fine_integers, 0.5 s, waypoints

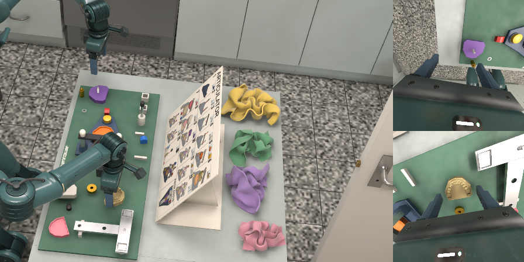R 512 -165 44, 0 0 -100, -7 -100 0, 80. L 395 297 122, 0 0 -100, -14 -99 0, 90. Base. Camera 672 -1226 1543, 4 66 -75, 99 6 10
51213,-16497,4376,-31354,1139,12,8021,39537,29746,12202,-31341,2145,1,8950,0,0,0

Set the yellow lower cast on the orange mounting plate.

51061,-16562,2945,-31355,1145,-3,8021,39529,29753,12206,-31342,2142,-1,8950,-13,-24,3
